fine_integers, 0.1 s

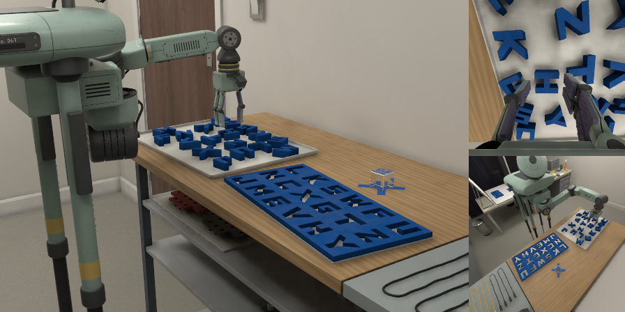R 685 236 67, 0 0 -100, -100 1 0, 58. Base. Camera -225 -1324 517, 49 82 -30, 86 -52 -2
68531,23579,6710,-22132,22293,2,5836,0,0,0

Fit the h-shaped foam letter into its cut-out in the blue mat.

68525,24972,4972,-22106,22316,14,5835,2,-3,0
